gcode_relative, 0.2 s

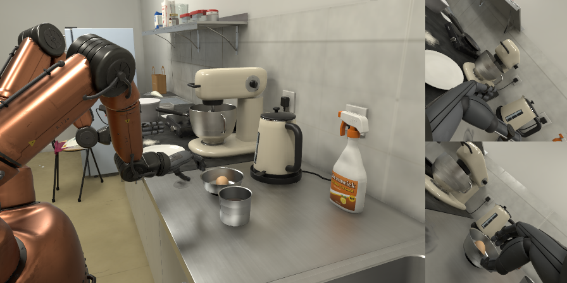R 515 156 84, 58 24 -78, 77 14 62, 35, tips 13 15 104, 18 63 105, 3 63 105, -11 63 102. L 445 348 193, 81 -56 17, -59 -78 23, 81, tips 13 10 103, 18 -89 104, 3 -89 105, -11 -90 102. Camera 241 -727 456, 34 89 -29, 93 -36 -1

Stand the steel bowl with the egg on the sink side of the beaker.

T1 G91 G1 X-2.2 Y-1.2 Z-2.7 A0.0 B0.0 C0.0 S35.2
